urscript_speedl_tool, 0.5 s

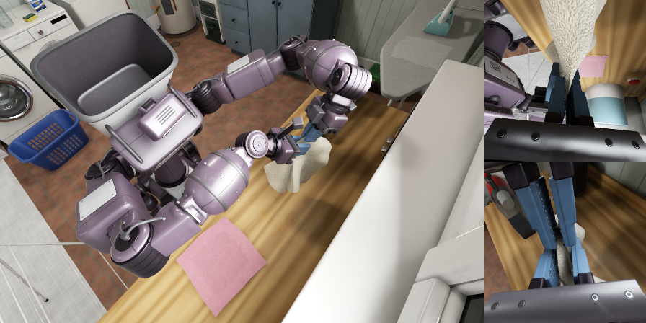R 116 567 430, 82 49 30, 34 0 -94, 18. L 136 531 436, -45 88 -16, 35 1 -94, 7. Camera 820, -9 82 56, 99 11 0

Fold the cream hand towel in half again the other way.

speedl(in_tool([-0.019, -0.002, -0.025, -0.03, -0.36, -0.08]), a=5) # right
rq_move(206) # right
speedl(in_tool([-0.008, -0.006, 0.018, -0.09, -0.36, 0.01]), a=5) # left
rq_move(235) # left
